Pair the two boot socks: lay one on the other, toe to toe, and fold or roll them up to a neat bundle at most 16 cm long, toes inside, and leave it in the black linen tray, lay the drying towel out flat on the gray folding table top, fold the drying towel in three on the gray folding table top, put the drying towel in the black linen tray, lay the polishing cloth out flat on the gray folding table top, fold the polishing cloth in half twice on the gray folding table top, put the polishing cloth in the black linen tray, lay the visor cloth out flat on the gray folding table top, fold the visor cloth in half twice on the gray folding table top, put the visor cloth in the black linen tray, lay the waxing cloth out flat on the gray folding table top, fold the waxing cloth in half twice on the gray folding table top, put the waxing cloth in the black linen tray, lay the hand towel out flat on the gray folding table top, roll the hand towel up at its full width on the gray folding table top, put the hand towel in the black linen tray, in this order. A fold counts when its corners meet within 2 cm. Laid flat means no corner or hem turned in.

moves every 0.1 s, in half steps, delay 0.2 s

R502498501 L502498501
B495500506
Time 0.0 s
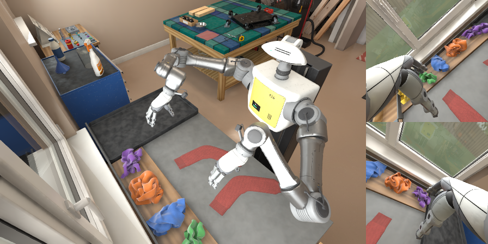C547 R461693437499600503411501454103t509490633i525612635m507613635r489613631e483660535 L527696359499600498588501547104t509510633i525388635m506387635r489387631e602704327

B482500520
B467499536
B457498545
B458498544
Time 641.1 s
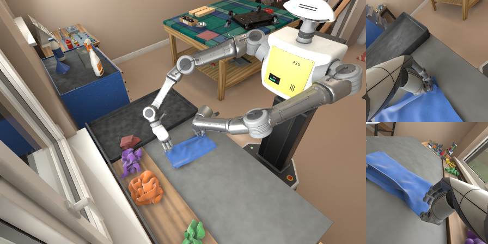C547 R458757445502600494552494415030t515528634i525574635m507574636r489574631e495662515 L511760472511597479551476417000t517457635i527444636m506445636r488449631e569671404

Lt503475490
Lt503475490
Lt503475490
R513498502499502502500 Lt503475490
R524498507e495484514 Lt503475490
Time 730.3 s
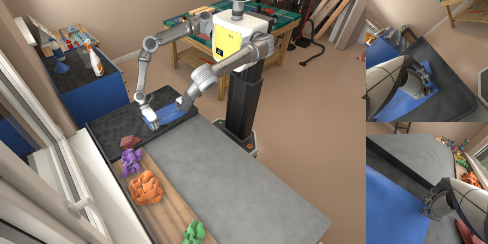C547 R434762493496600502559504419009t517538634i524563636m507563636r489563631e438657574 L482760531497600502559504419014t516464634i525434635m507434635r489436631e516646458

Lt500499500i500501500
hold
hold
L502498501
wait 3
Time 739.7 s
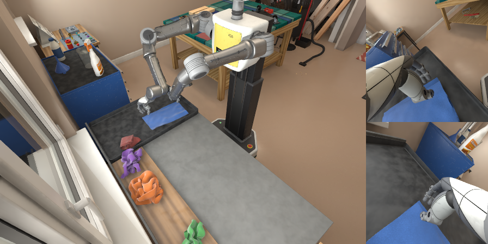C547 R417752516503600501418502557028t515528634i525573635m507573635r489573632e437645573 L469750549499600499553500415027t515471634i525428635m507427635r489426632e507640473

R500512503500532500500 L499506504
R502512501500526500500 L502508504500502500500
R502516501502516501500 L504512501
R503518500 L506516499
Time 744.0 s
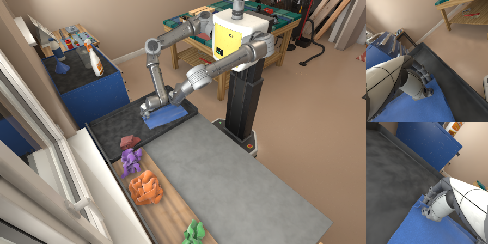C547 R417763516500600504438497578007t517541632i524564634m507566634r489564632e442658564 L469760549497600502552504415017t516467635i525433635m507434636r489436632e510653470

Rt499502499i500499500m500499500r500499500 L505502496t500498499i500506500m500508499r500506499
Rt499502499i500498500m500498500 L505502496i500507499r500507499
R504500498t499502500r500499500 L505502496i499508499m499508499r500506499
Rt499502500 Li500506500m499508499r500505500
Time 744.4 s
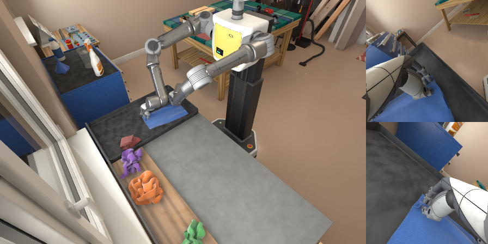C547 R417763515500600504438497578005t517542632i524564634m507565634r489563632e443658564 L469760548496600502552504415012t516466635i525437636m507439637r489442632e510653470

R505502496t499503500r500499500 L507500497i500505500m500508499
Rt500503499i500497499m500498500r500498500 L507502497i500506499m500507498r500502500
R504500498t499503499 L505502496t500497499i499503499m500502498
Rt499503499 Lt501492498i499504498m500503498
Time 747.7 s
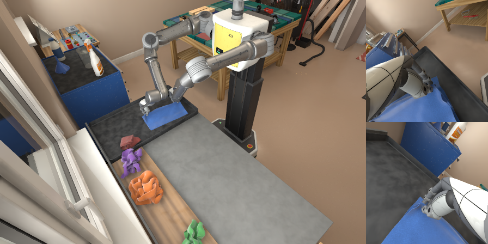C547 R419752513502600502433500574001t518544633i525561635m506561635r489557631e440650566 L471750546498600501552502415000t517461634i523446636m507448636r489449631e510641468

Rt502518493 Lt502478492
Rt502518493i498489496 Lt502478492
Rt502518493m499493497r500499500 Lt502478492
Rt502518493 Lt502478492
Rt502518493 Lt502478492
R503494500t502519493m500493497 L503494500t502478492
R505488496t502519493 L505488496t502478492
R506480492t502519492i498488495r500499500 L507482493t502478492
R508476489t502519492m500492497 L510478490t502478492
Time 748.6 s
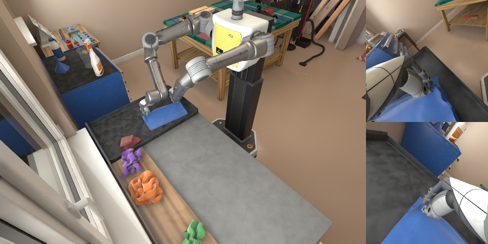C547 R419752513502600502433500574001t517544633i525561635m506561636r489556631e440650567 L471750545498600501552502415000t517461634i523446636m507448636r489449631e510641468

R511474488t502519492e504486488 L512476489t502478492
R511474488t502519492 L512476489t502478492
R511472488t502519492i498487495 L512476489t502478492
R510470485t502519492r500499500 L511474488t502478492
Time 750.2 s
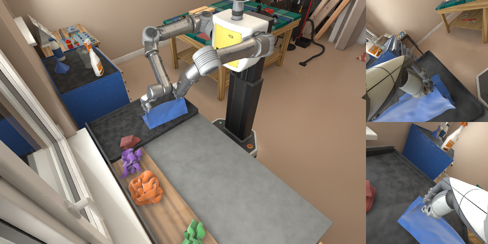C547 R427732499502600502433500574001t517544634i525561635m506561636r489555632e444637558 L479731533497600501552502415000t517461634i523446636m507447636r489449631e519622455

R509484487t502519492 L510486490t502478492
R509488491t502519492 L507490493t502478492
R504496498498500499500t502519492 L504496501t502478492
R498502506t502519492 L500502507498500499500t502478492
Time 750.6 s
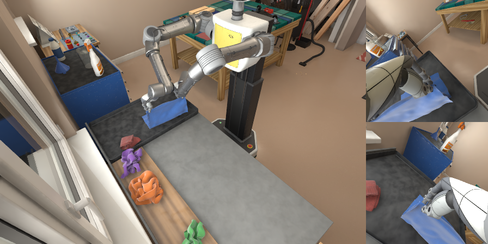C547 R430728495502600502433500574001t517544634i525561635m506561636r489555632e445636555 L482727529498600501552502415000t517461634i523446636m507447636r489449631e522619452

R494508515497500498500t502519492 L495508514497500498500t502478492
R491510520497500498500t502519492 L491510520496500499500t502478492
R490508518t502519492 L492508519t502478492
Rt502519492 Lt502478492
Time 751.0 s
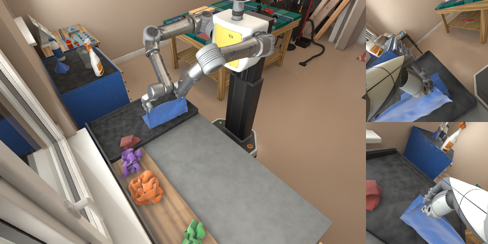C547 R429729495503600501433502574001t517544634i525561635m506561636r489555632e445636556 L481727530499600500552500415000t517461634i523445636m507447636r489449631e521619454

Rt502519492 L502500501500500500500t502478492
Rt502519492 Lt502478492
Rt502519492 Lt502478492
R500500503t502519492 L502498504t502478492
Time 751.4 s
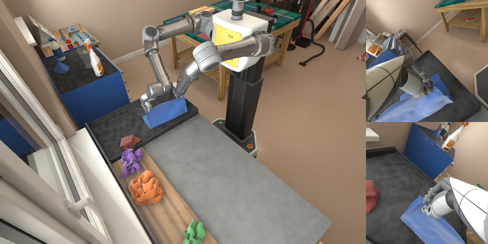C547 R428730498504600500433503574001t517544634i525561635m506561636r489555632e443637558 L480729532499600499552499415000t517461634i523445636m507447636r489449631e519619457

R495506514498500499500t502519492 L495506514498500499500t502478492
R489514526497500498500t502519492 L490514525t502478492
R485518531497500498500t502519492 L485518528497500498500t502478492
R484518530497500498500t502519492 L484516526t502478492
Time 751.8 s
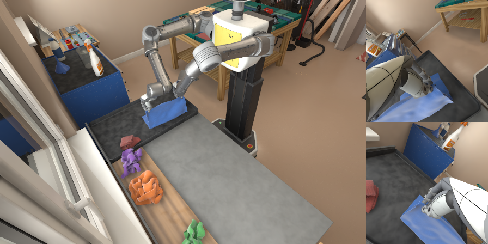C547 R428731498504600500433503574001t517544634i525561635m506561636r489555632e443637559 L479729533500600498552499415000t517461634i523445636m507447636r489449631e518619458

R487516525497500498500t502519492 L488516524496500499500t502478492
R491516523497500498500t502519492 L489516522496500499500t502478492
R489516522497500498500t502519492 L492516521496500499500t502478492
R487516522495500497500t502519492e493504517 L492516519497498498500t502478492
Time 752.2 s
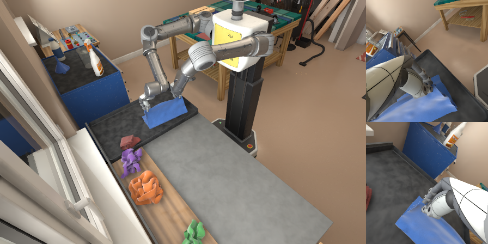C547 R424735504506600497433506574001t517544634i525561635m506561636r489555632e440639565 L476733538501600496552496415000t517461634i523445636m507447636r489449631e513621465

R488516521495500497500t502519492 L493516517497500498500t502478492
R490518518495500497500t502519492 L493516517494500498500t502478492
R492520519t502519492 L495518518494500498500t502478492
R489518519497500498500t502519492 L492518519496500499500t502478492
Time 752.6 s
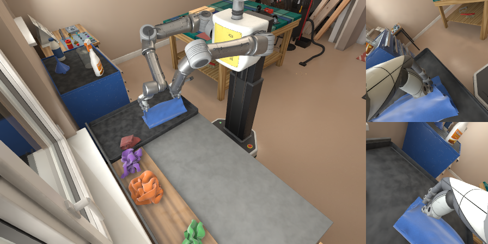C547 R421739508509599494433510574001t517544634i525561635m506561636r489555632e438639570 L473737542503600493552493415000t517461634i523445636m507447636r489449631e509623472

R490518518495500497500t502519492 L495520518497500498500t502478492
R492520514495500497500t502519492 L495522518497500498500t502478492
R495522514497500498500t502519492 L494522515494500498500t502478492
R495522514497500498500t502519492 L495520514494500498500t502478492
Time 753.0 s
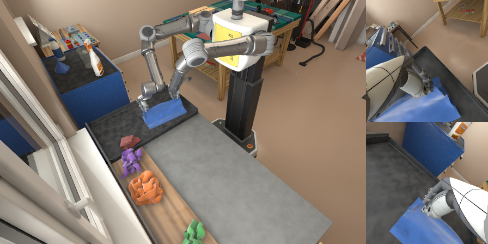C547 R419744512511599492434514574001t517544634i524561635m506561636r489555632e436642574 L471742546505599490552488415000t517461634i523445636m507447636r489449631e506625479

R495522514495500497500t502519492 L495520514496500499500t502478492
R496522512495500497500t502519492 L496522512497500498500t502478492
R495522511495500497500t502519492 L498522510497500498500t502478492
R495524511t502519492 L497522508496500499500t502478492
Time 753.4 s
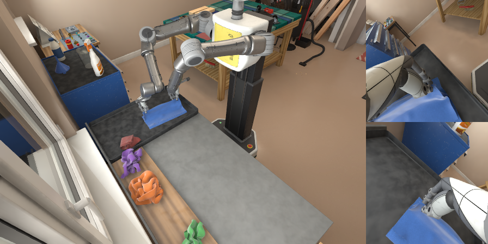C547 R417749515514598489434518573001t517544634i524561635m506561636r489555632e435645578 L469747549507599486552484416000t517461634i523445636m507447636r489449631e503628486

R496524509497500498500t502519492 L497524508496500499500t502478492
R499526509497500498500t502519492 L499524509496500499500t502478492e496532512
R497526508497500498500t502519492e502520501 L499524509496500499500t502478492
R497526508497500498500t502519492 L498524506497500498500t502478492
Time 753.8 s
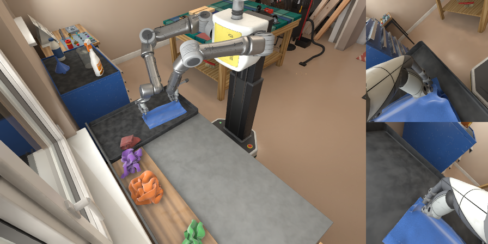C547 R416754517516598486435521573001t517544634i524561635m506561636r489555632e435649580 L468752551509598483551481416000t517461634i523445636m507447636r489449631e502632490

R498518506496500499500t502519492 L499518504497500498500t502478492
R501516506t502519492 L502514504t502478492
R502508501498500499500t502519492 L503506502t502478492
Rt502520492 Lt502478492
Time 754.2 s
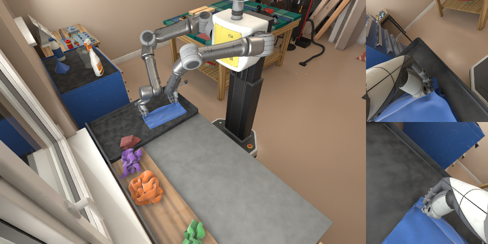C547 R415760519518597484435524572001t517543634i524560635m507561636r489555632e435653582 L467757552511598481551478417000t517461634i523445636m507447636r489449631e501638493

Rt502520492 Lt502478492
Rt502520492 L503498500t502478492
Rt502520492 Lt502478492
R502496501t502517493i499490496m500494497r500501500 L502498501t502480492i499512495m499506496r500499500
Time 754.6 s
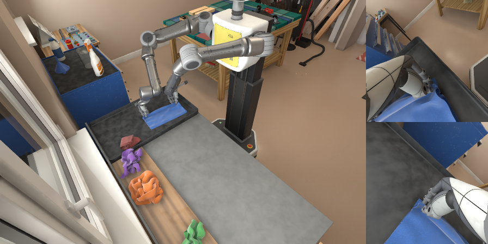C547 R415761519519597483435525572001t517543634i524560635m507561636r489555632e435654582 L467758552511597480551478417000t517461634i523445636m507447636r489449631e501638494

R500496503t500506497i500498498m500501498r500508500e501504496 L499498504t500491496i501501498m499496498r500491501e502514494
R500496503t498491500i500509500m500509499r500515501 L498498506t499505499i501487500m499487500r500483501
R499496504t497485500i500513500m500512499r500517500 L498498506t498512500i500482501m499484500r500478501
Rt497483501i500513501m500511500 L499496504t497515501i499481500m500485500r500486500e502512494
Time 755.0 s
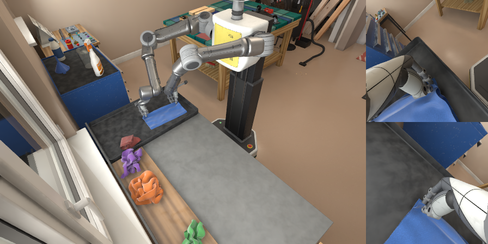C547 R415761519519597483435525572002t517543633i525561635m507562635r489559631e435653582 L467758553511597480551478417000t517460633i525444635m507444635r489444632e501639494

R500496503502500501500t498490501i500507501 L499496504t498509501i500490500m500490500r500493499
R500496503503500502500t499497500i500502500m500502500 L499496504502498501500i500497499e502516487
R501496506503500502500 L501496506503500502500
R498494506502500504500 L498492503503500502500t500499500
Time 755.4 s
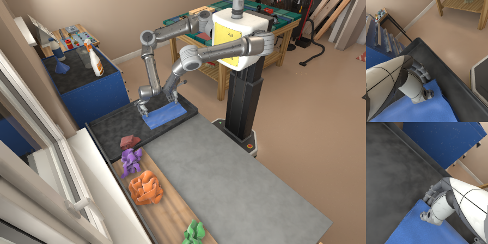C547 R414760520518597484435524572031t515527634i525574636m507574635r489574632e435652582 L466758554511597480551478417030t515473634i525425636m506427635r489426632e501640494

R497490505 L497490505503500502500
R501496506502500501500 L501494506e505516486
R503496502
hold
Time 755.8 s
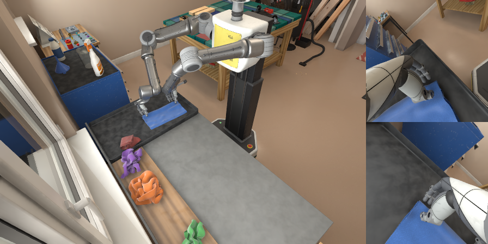C547 R413760521516598485435522572030t515528634i525574635m507574635r489574632e434653583 L465757555509598483551480416030t515472634i525426635m506426635r489426631e501641492

hold
hold
hold
R503488500503500502500 L503488500503500502500
R504480498505498506500 L504480498507500505500
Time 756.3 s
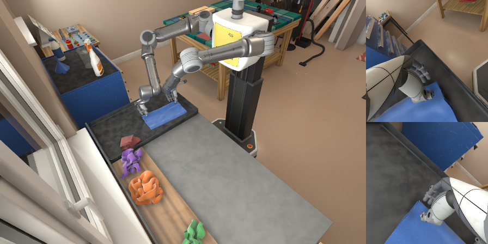C547 R413760521517598486435522572030t515528634i525574635m507574635r489574632e435652583 L465757555509598483551480416030t515472634i525426635m506426635r489426631e502642492

R505472496509496509500 L505472496510500507500
R506468495510494510500 L505468496513500509500
R507470493510492510500 L507472493513500506500
R507474493509490509500 L511480491509500504500
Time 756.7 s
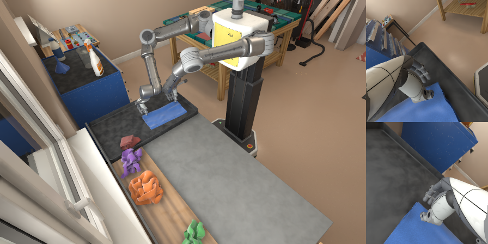C547 R413757521513599489433517572030t515528634i525574635m507574635r489574632e435650581 L465754555506599487552486416030t515472634i525426635m506426635r489426631e502639488

R509480491507488505500 L512486486508500503500
R508480486504486505500 L515486482505500503500
R509480480504486505500 L520488475505500503500
R513482475505488506500 L521490471505500503500
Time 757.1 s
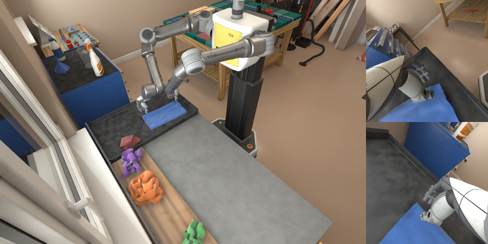C547 R414751520508600496427509568030t515528634i525574635m507574635r489574632e435647578 L466749553502600494552494415030t515472634i525426635m506426635r489426631e504638481

R516486470505488506500e511496464 L525494468508500503500
R516490467504486505500 L526496467506500502500
R514492473503488502500 L523496470505500503500
R511496481503492502500 L519498477
